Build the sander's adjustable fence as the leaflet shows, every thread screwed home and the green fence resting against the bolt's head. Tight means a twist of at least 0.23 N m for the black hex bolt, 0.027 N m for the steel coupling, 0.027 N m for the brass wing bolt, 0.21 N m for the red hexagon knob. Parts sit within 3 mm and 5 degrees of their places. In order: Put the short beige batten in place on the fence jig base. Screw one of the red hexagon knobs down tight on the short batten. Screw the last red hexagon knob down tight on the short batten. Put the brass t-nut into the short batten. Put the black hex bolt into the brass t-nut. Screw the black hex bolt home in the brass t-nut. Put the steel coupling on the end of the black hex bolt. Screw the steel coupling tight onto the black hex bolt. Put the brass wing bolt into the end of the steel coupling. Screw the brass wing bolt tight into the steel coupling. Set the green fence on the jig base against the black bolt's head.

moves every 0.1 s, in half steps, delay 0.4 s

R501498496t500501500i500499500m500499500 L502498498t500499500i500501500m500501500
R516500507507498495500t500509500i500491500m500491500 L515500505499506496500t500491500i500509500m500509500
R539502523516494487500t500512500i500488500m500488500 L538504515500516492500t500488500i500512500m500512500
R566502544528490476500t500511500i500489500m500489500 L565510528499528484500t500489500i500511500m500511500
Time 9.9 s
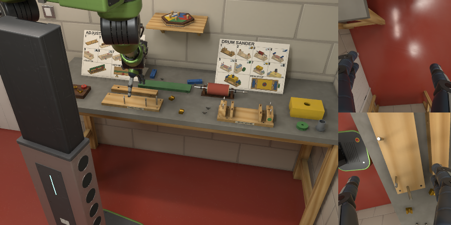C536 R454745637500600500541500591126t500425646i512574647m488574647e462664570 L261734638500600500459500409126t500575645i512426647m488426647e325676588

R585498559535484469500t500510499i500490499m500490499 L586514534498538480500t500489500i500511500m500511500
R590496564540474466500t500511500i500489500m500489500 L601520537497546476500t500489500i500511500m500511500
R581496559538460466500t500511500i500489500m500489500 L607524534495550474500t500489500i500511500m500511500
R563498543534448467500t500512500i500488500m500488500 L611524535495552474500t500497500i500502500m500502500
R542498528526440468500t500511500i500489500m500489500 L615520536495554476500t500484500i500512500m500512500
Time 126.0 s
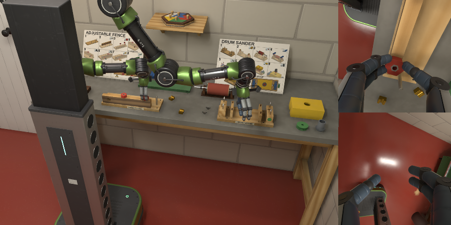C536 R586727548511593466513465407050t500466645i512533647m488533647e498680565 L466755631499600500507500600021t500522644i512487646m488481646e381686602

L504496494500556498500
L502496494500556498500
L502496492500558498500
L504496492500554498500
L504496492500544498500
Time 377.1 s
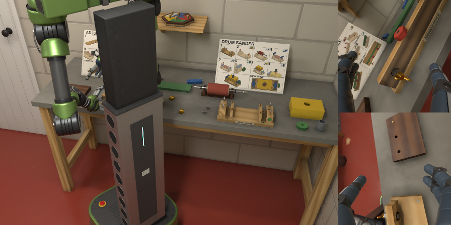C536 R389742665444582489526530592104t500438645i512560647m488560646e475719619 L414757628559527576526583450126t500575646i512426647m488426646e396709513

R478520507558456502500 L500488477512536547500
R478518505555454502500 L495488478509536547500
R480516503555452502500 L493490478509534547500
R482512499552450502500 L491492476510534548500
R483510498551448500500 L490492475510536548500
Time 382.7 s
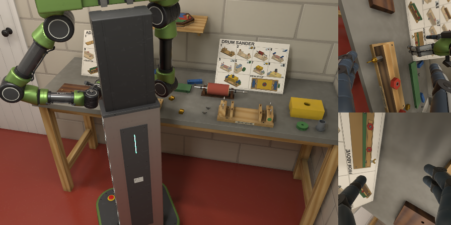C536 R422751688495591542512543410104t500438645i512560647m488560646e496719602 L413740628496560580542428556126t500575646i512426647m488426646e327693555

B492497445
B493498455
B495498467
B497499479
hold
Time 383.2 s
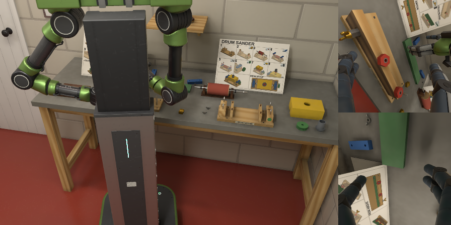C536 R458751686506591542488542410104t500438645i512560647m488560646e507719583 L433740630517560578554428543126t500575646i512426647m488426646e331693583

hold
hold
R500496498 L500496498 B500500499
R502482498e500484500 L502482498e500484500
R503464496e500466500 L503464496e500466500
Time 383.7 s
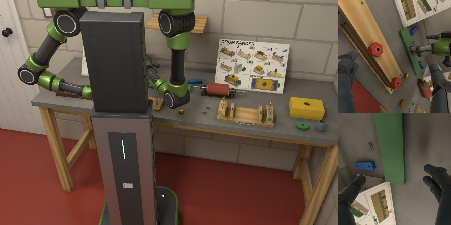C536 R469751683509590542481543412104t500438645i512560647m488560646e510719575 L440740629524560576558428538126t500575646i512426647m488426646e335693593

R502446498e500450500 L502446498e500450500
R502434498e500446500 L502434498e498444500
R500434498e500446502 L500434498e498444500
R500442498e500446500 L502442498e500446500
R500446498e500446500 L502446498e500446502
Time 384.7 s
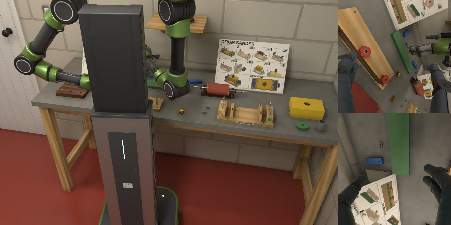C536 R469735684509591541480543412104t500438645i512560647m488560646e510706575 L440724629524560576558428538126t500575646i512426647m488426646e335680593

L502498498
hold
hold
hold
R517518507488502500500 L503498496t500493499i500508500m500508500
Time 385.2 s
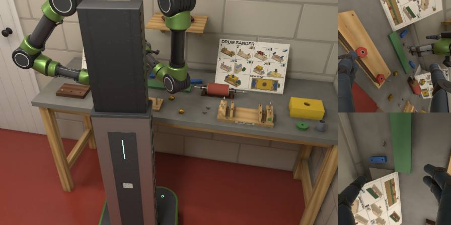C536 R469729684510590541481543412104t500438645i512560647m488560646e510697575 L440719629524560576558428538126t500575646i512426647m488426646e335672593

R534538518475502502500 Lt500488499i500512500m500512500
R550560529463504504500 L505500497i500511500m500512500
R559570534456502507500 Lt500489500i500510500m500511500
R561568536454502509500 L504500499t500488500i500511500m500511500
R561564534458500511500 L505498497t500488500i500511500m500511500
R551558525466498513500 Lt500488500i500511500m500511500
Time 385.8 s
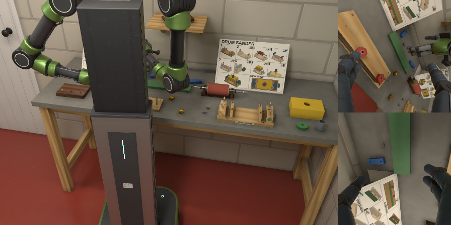C536 R471732685510593536480538410104t500438645i512560647m488560646e509697576 L440719629524560576558428538118t500568646i512433647m488434647e335672593

R540554515476498512500 L505498495t500488500i500511500m500512500
R525548506 L505498497500502500500t500488500i500511500m500512500
R514542502 L505498497t500499500i500501500m500501500
R506528499 Lt500493499i500505499m500505499
R502514498500500500500 Lt500499500i500500499m500501500
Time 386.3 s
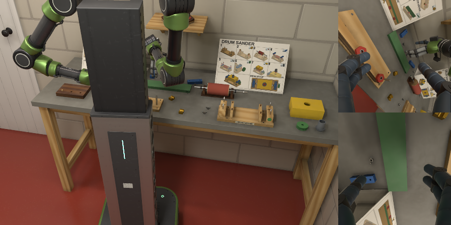C536 R483746691503600506478507403104t500438645i512560647m488560646e505696589 L440719629524560576558428538084t500551645i512449647m488450647e336672594

Lt500492499i500506499m500506499
L502500498t500499500i500503500m500502500
R502498498 Lt500494500i500505500m500504500
Lt500502501i500501501m500500501
R502512498
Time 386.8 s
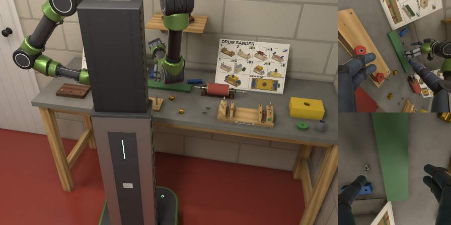C536 R486754692500600501478501402104t500438645i512560647m488560646e505696591 L441719629524560576558428538063t500540645i512459646m488460646e336672593

R502536500 Lt500503500m500499500
R500556500
R498564502
R496562501500502500500
R495556503
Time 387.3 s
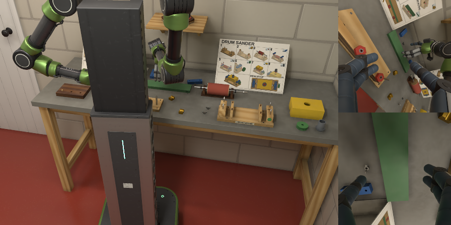C536 R486755692500600501478501402104t500438645i512560647m488560646e505696591 L441719629524560576558428538058t500538646i512462647m488462647e336672593

R498546502
R500534502
R500522500
hold
hold
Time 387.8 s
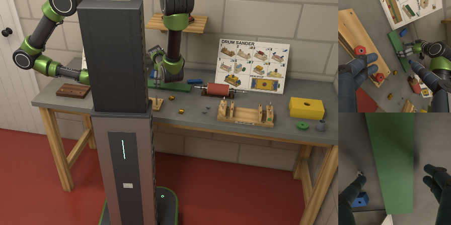C536 R485767693500600500478500403104t500438645i512560647m488560646e504695594 L441719629524560576558428538060t500539645i512462647m488462647e336672593

hold
hold
Rt500509500i500492500m500491500
Rt500513500i500488500m500487500
Rt500513500i500488500m500487500
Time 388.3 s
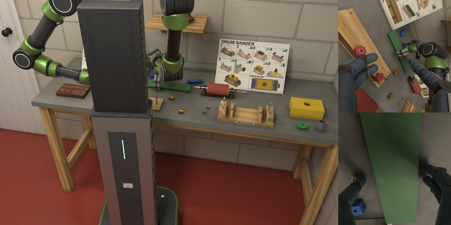C536 R485772694500600500477500403104t500438645i512560647m488560646e504695595 L441719629524560576558428538060t500539645i512462647m488462647e336672593

Rt500513500i500488500m500487500
Rt500513500i500488500m500487500
Rt500512500i500488500m500501500
Rt500505500i500496500m500496500
Rt500518498i500487499m500485499
Rt500530493i500477496m500474496
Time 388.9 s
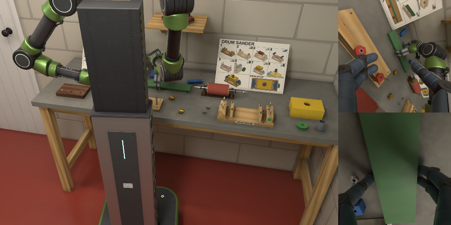C536 R485772693500600500477500403074t500455645i512546647m488545646e504695595 L441719629524560576558428538060t500539645i512462647m488462647e336672593

Rt500534491i500472495m500472495
Rt500534491i500472495m500471495
Rt500534491
R502482498 L511500496
R502452500 L529506497498500500500
R499424496497504506500 L549510498
R495408483490510513500 L563512498498498500500
R491410466482516521500 L573510500
R489422458477520529500 L580508505
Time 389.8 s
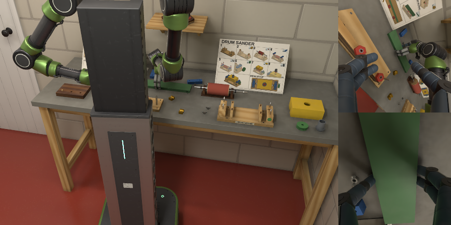C536 R485772694500600500477500403068t500458645i512544646m488544646e504695595 L441719629524560576558428538060t500539645i512462647m488462647e336673593

R484434451474520532500 L581506511498500502500
R478440450472518534500 L583502516
R474442447472516536500 L578496519
R473438445470514536500 L574494520500502498500
R473436443470512536500 L565492521
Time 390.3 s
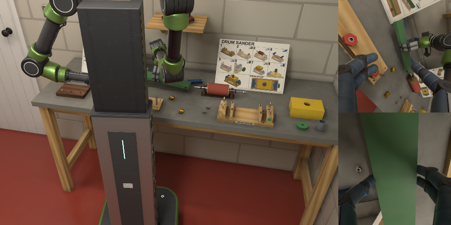C536 R483756690490599493471491405068t500458645i512544647m488544646e505696593 L453721630524561576558429539060t500539645i512462647m488462646e346681587

R473430441470510536500 L556494519502500498500
R473432441470506534500 L548496518
R477436443472504532500 L539498521
R480444450477502527500 L531502521
R486452459482500521500 L518508523
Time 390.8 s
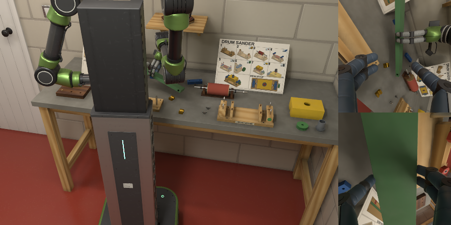C536 R478743679464590478465465413068t500458645i512544647m488544646e506696591 L469721634524561575558429540060t500539645i512462647m488462646e360689581

R490464472488498514500 L509512518
R495478483 L502508511
R497490493495500503500
L500500500
R500498498
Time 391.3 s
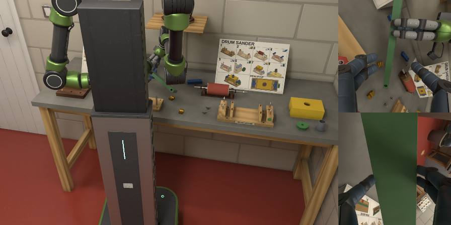C536 R472731668445576465473444422068t500458645i512544647m488544646e508696590 L477721639524561576558429539060t500539645i512462647m488462646e369692579

hold
L500502500502502500500
L504518513504506503500
L506536527505510507500
L509544534505510509500
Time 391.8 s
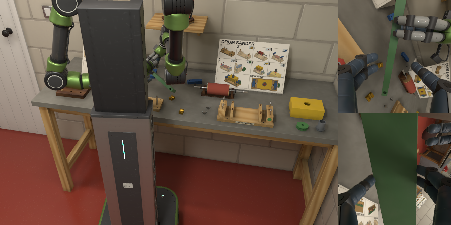C536 R472728666442572462475440424068t500458645i512544647m488544646e508696590 L478722640524561576558428539060t500539645i512462647m488462646e369693579

L508542536505510509500
L507532530
L506522523
L504512513
hold
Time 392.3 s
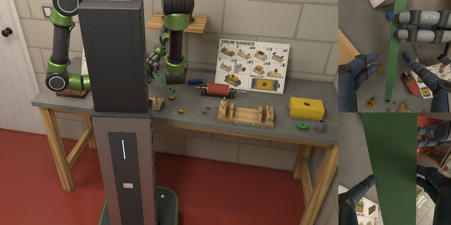C536 R472728666442572462475440424068t500458645i512544647m488544646e508696590 L479728645525560576562430535060t500539645i512462647m488462646e371693577

hold
hold
Lt500496500i500504500m500504500
Lt500495500i500505500m500505500
Lt500495500i500505499m500505500
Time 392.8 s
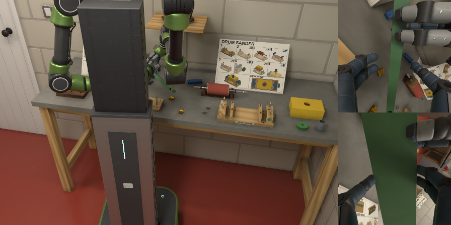C536 R472728666442572462475440424068t500458645i512544647m488544646e508696590 L480732649526560576564430532060t500539645i512462647m488462646e374694575

Lt500495500i500505500m500505500
Lt500495500i500505500m500505500
Lt500495500i500505500m500505500
Lt500495500i500505500m500505500
Lt500495500i500505500m500505500
Lt500495500i500505500m500505500
Lt500495500i500505500m500505500
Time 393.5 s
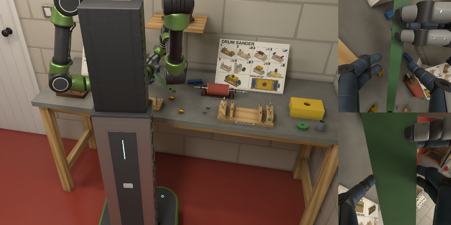C536 R472728666442572462475440424068t500458645i512544647m488544646e508696590 L480732649526560576564430533045t500531645i512469647m488469647e374694575

Lt500495500i500505500m500505500
Lt500495500i500505500m500505500
Lt500495500i500505500m500505500
Lt500495500i500505500m500505500
Lt500495500i500505500m500505500
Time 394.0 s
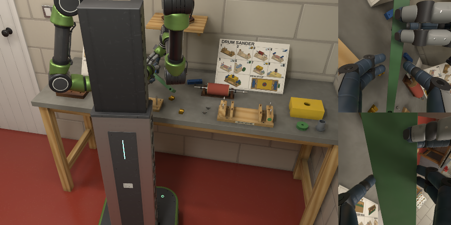C536 R472728666442572462475440424068t500458645i512544647m488544646e508696590 L480732649526560576564430533030t500524645i512476647m488477647e374694575

Lt500495500i500505500m500505500
Lt500495500i500505500m500505500
Lt500494498i500505499m500504499
Lt500482491i500515494m500514494
Lt500470482i500524488m500524488
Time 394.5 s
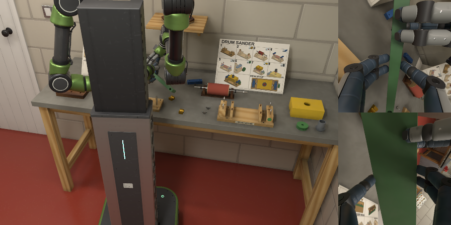C536 R472728666442572462475440424068t500458645i512544647m488544646e508696590 L480732649526560576564430533016t500517646i512483647m488483647e374694575

Lt500468479i500527486m500527486
Lt500468480i500527486m500527486
Lt500469481
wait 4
L499498496
hold
hold
Rt500517498i500485499m500485499
Rt500499500i500499500m500499500
Rt500498500i500501500m500501500
Rt500498500i500503500m500503500
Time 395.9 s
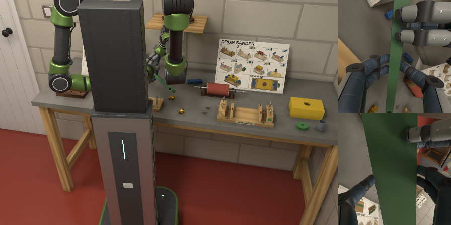C536 R472728666442572462475440424069t500458645i512544647m488544646e508696590 L480732649526560576564431533011t500514644i512485646m488485646e374694575

Rt500497500i500504500m500504500
Rt500491500i500508500m500508500
Rt500482500i500515500m500515500 L500496498
Rt500485500i500511500m500512500
Rt500491500
Rt500498500
hold
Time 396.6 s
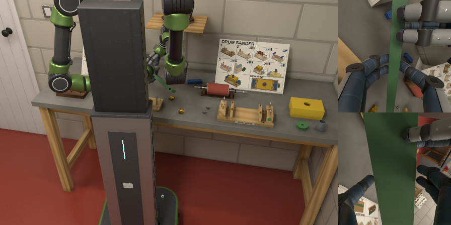C536 R472728666442572462475440424080t500452645i512549647m488549647e508696590 L480732649526560576564431533011t500513644i512485647m488485646e374694575

hold
R508490503
R520474513
R531458519 L488500500494500499500
R539448521 L465506506480498497500
R534456514 L445504501469492493500
R521470508 L437496490463484492500
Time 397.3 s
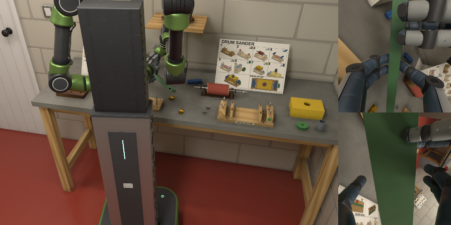C536 R472728666442572462475440424105t500438645i512560647m488561647e508696590 L480732649526560576564430533011t500513644i512485647m488485646e374694575

R512496490502496500500 L439492476463476494500
R511518469508492499500 L443494474464472498500
R514538441511494494500 L448500481465470504500t500470482i500528485m500527486
R516550417514502486500 L453502490464470508500
R513554399515514480500 L458504497462474512500
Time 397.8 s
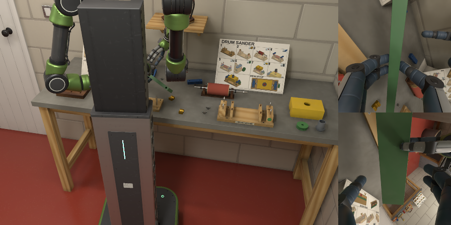C536 R479720670442572462475440424105t500438645i512560647m488561647e509695595 L473733649526570567560434545011t500513644i512485647m488485646e370692570

R508554390518528475500 L465502500459478514500
R510556390523536473500 L469500501458482511500
R519560398528542478500 L478496500456484511500
R527564409531542487500 L482492501456486509500
R535568425529542497500 L485490504454486507500
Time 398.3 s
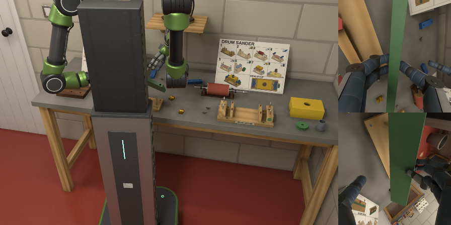C536 R481727659447578467472447420105t500438645i512560647m488561647e509697579 L462733646512586550549451572011t500514644i512485646m488485646e368691568

R534566439526538504500 L485490508457482505500
R531562448521536509500 L484490512457480503500
R526552456519530509500 L486500512465480502500
R521540461515526509500 L489516508475486502500
R515526470511518506500 L491524503486490502500
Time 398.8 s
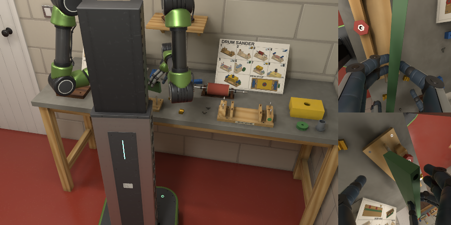C536 R485740639453588497443467424105t500438645i512560647m488561647e514691542 L456733646501598521542481589011t500514644i512485646m488485646e379694569

R509514481
hold
hold
hold
hold
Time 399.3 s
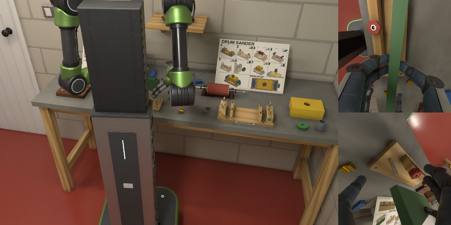C536 R491750631450584518430472434105t500438645i512560647m488561647e513682524 L454735648499600497531503595011t500514644i512485646m488485646e389696573

hold
hold
R498500502 L498498500
hold
hold
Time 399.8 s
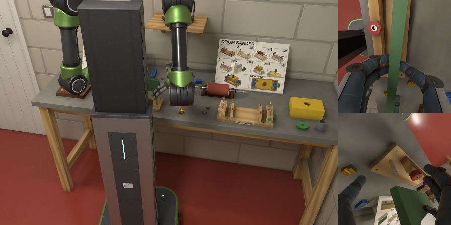C536 R491751630450584520429473435105t500438645i512560647m488561647e513681523 L454736648499600496530504595011t500514644i512485646m488485646e389696573

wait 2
L502502490501500504500
L503504482505500509500
L504508478504502511500
L503508480504500511500
L502506486
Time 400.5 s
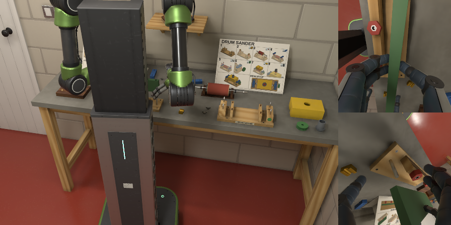C536 R491751630450584520429473435105t500438645i512560647m488561647e513681523 L453736648499600496530504595011t500514644i512485646m488485646e389696573

L501504492501500504500
hold
hold
hold
hold
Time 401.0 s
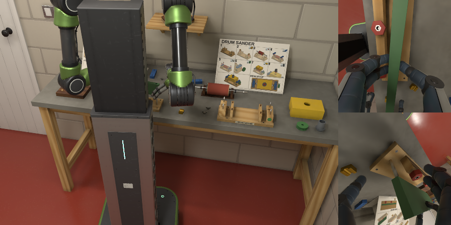C536 R491751630450584520429473435105t500438645i512560647m488561647e513681523 L454738644493600499530503595011t500514644i512485646m488485646e388696573

L500500500t500470483i500529484
L500504500
L500506500
L500506500
L500504500
L500502500
L500500502
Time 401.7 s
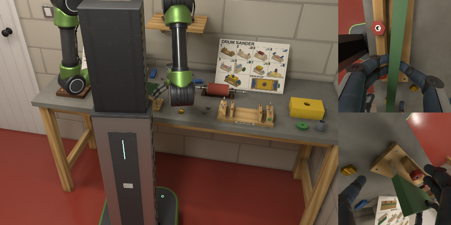C536 R491751630450584520429473435105t500438645i512560647m488561647e513681523 L454739644492600499530503595011t500514644i512485646m488485646e387696573

hold
L500500500
L498500500
L498500498
L499500496
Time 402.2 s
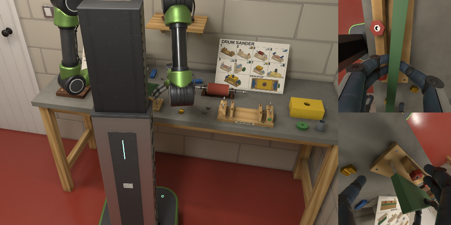C536 R491751630450584520429473435105t500438645i512560647m488561647e513681523 L454740645492600499530503595011t500514644i512485646m488485646e387696573

L501500496
L502500498
L504502501
hold
L500500498
hold
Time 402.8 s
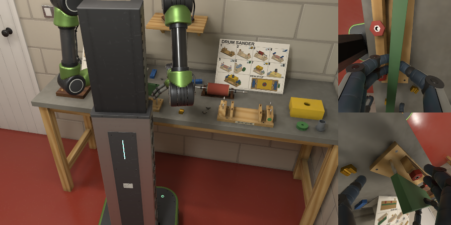C536 R491751630450584520429473435105t500438645i512560647m488561647e513681523 L454740644492600499530503595011t500514644i512485646m488486646e387696573

hold
hold
hold
hold
hold
